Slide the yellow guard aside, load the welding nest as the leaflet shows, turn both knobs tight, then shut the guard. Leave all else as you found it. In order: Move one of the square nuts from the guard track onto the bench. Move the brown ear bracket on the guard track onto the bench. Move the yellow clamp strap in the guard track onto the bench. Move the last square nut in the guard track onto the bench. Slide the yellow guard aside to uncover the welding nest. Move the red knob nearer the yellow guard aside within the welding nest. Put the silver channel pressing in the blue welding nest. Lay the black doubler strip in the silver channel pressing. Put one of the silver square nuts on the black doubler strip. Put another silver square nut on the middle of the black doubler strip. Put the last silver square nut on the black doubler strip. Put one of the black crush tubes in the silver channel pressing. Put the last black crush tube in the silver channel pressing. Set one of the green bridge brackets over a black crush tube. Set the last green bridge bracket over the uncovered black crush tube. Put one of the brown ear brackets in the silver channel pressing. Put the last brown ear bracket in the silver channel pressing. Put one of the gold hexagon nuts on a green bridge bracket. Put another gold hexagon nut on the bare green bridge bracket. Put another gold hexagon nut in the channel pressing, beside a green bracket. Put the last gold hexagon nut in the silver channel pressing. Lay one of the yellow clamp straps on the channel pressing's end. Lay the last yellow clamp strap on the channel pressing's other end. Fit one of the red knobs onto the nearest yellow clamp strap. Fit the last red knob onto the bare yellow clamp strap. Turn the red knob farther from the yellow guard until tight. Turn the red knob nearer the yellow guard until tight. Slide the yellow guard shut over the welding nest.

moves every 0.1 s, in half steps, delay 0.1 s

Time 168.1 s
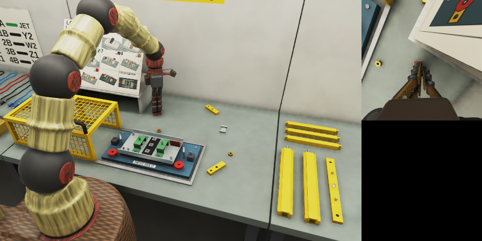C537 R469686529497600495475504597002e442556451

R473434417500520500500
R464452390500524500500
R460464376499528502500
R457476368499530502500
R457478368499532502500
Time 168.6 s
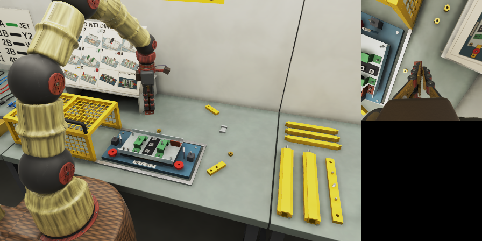C537 R463671508497600497492503600002e435539431

R455482366496532502500
R457484368496532502500
R457490368497530500500
R458498372499530502500
R465514392497524503500
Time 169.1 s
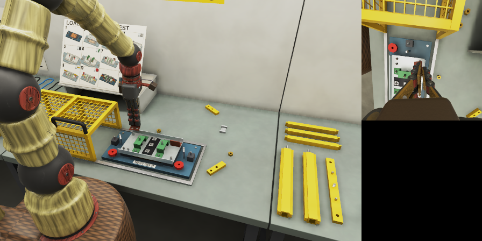C537 R451668475496600498519503598002e426527405

R474524421497518503500
R488520459496510502500
R496508486
hold
R500496497
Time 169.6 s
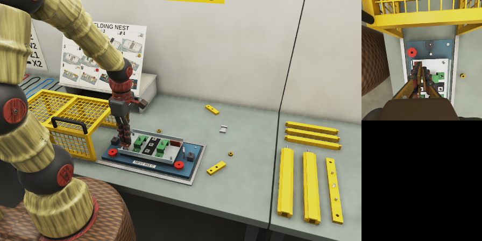C537 R446672458494600497532504595002e422526395

hold
hold
R503508497
R503520497500498500500
R501528496
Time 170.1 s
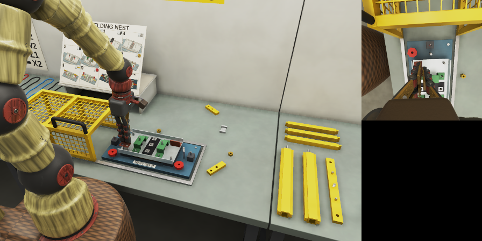C537 R446673458494600497532504595002e423526396

R501524496
R501514496
hold
hold
R500500497500500500510
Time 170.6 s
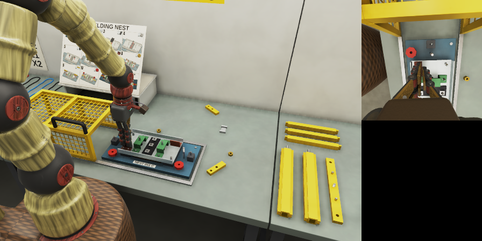C537 R446677458495600497531504595002e424527398

R500500497500500500508
hold
hold
hold
hold
hold
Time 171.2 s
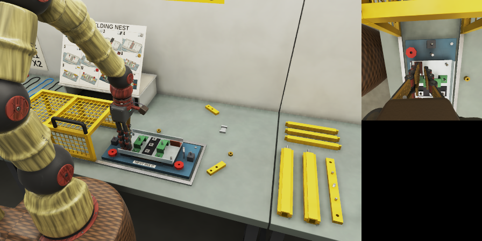C537 R446678458495600497531504595014e424527399

hold
R501482498
R501454498
R498424506500504500514
R489404519500514500500
R478396542501526498500
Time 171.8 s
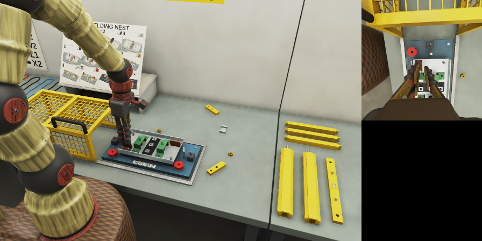C537 R446670458495600498532504595014e421525393

R468398564501540498500
R461410582501550498500
R457428589503554500500
R455450595504558498500
R452472601506564499500
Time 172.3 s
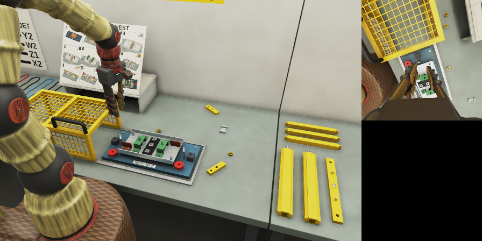C537 R438647475497600501562501578028e418522389

R447488607507568501500
R448494610509568502500
R448496610509568502500
R450498604509566502500
R454512592507558504500
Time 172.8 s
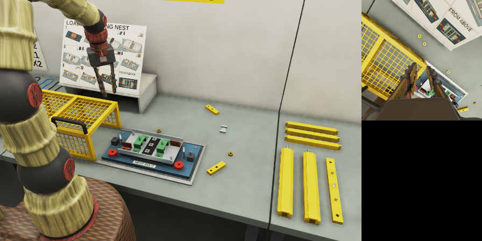C537 R425643502500600506595498532028e417524405

R464532574507546504500
R474564556507536504500
R479594545506530502500
R481616539506526502500
R482624537506524502500
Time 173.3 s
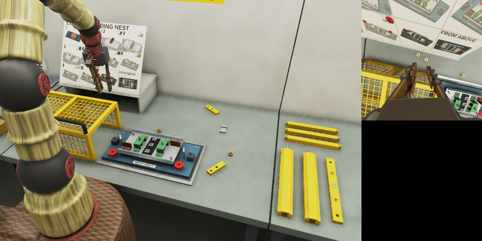C537 R416655520502600510600499493028e415531423

R486614530506520502500
R491592521504514501500
R495560509
R500528500
hold
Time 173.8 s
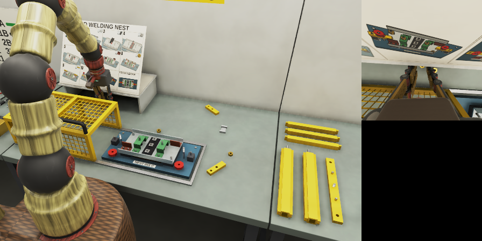C537 R413681527503599511598499478028e413543439

R503496497502500501500
hold
hold
hold
R500498497
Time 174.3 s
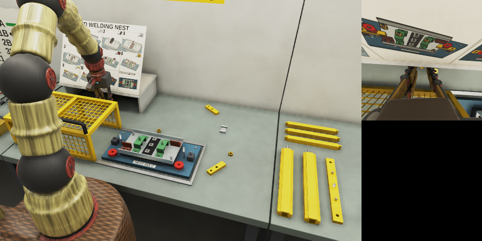C537 R413682527503599512598500478028e413543440

hold
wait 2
R503504497500490500500
R505512494500480500500
R507522495500474500500
R507524495500476500500
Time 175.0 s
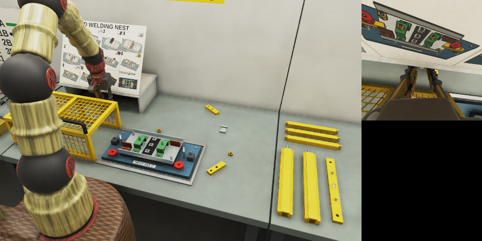C537 R413684527502599512599500487028e413544440

R504524495500486500500
R503520497
R501512498
R501502498
hold
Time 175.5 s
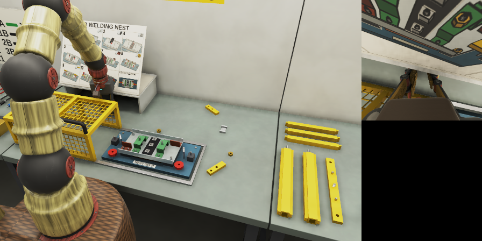C537 R414689526501599512600500496028e414547443

R500498497502500501481
hold
hold
hold
hold
R503496497
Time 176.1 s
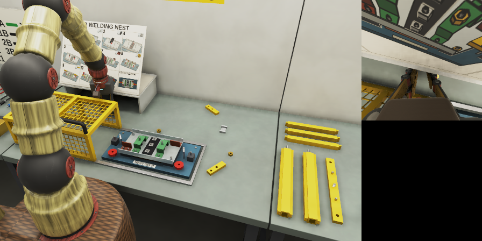C537 R414689526500599512600501495022e414546443

hold
hold
hold
hold
hold
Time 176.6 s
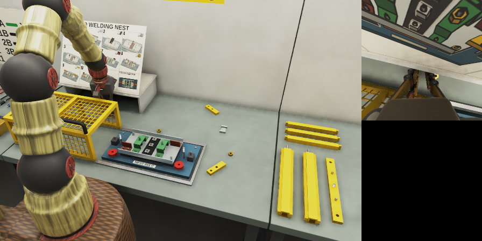C537 R414689526500599512600500496016e414546443

hold
hold
hold
R503496500
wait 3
R506466489500502500500
R513434482500504500500
